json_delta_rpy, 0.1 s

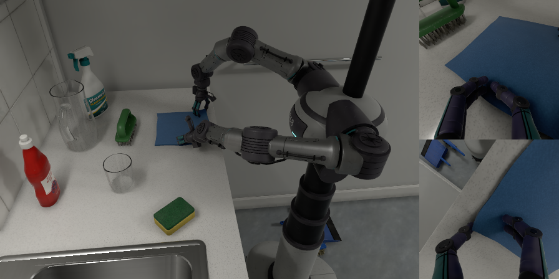R 350 -353 13, 2 3 -100, 71 70 4, 35, tips 0 -23 96, 8 22 97, -8 24 96. L 433 -183 16, 49 -62 -62, -85 -50 -17, 3, tips 0 8 96, 8 -7 96, -8 -7 97. Camera 431 700 715, -8 -78 -62, -99 10 1

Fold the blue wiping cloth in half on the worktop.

{"right": {"position": {"x": 0.6, "y": 0.8, "z": 0.1}, "grip": 0.32, "thumb": {"thumb_x": 0.0, "thumb_y": 1.5, "thumb_z": 0.0}, "index": {"index_x": 0.0, "index_y": -1.0, "index_z": 0.0}, "middle": {"middle_x": 0.0, "middle_y": -2.0, "middle_z": -0.1}}, "left": {"grip": 0.05}}
